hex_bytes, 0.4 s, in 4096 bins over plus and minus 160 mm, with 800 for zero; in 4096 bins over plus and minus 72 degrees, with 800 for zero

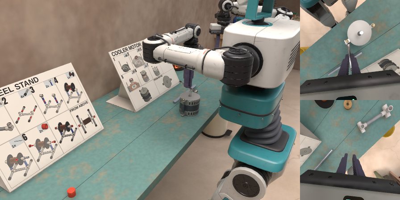R 381 440 1410, 0 100 0, 100 0 3, 20. L 187 522 1191, 0 100 -1, -87 -1 -49, 9. Base. Camera 618, 0 45 89, 100 0 0

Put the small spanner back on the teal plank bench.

800800800800800800D747C38527F78047F9788FFF800800800
